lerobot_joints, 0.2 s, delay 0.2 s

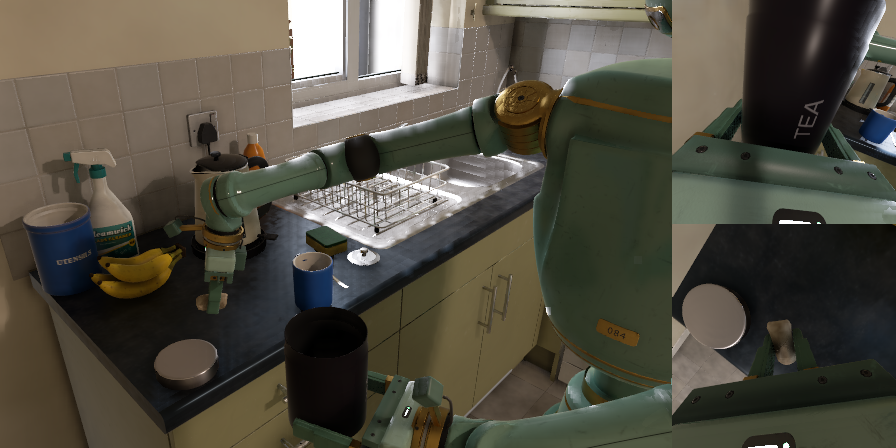R joints 52 61 -43 66 91 -95 -120, 510 -571 60, 18 -12 -98, -55 -83 0, 25. L joints 68 -7 -97 39 -139 -34 -132, 582 -205 121, 34 -94 0, -94 -34 0, 95. Torso joints 405. Camera 917 150 592, -64 -64 -43, -70 71 0
{"right_j1.pos": 51.9, "right_j2.pos": 60.6, "right_j3.pos": -42.9, "right_j4.pos": 65.7, "right_j5.pos": 91.2, "right_j6.pos": -94.8, "right_j7.pos": -120.5, "right_grip.pos": 23, "left_j1.pos": 68.0, "left_j2.pos": -6.9, "left_j3.pos": -97.2, "left_j4.pos": 38.7, "left_j5.pos": -138.9, "left_j6.pos": -34.4, "left_j7.pos": -131.6, "left_grip.pos": 87, "t1.pos": 404.7}

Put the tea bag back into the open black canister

{"right_j1.pos": 55.4, "right_j2.pos": 61.8, "right_j3.pos": -43.4, "right_j4.pos": 80.6, "right_j5.pos": 96.3, "right_j6.pos": -103.8, "right_j7.pos": -113.1, "right_grip.pos": 23, "left_j1.pos": 68.0, "left_j2.pos": -6.9, "left_j3.pos": -97.2, "left_j4.pos": 38.8, "left_j5.pos": -138.9, "left_j6.pos": -34.3, "left_j7.pos": -131.6, "left_grip.pos": 77, "t1.pos": 404.8}
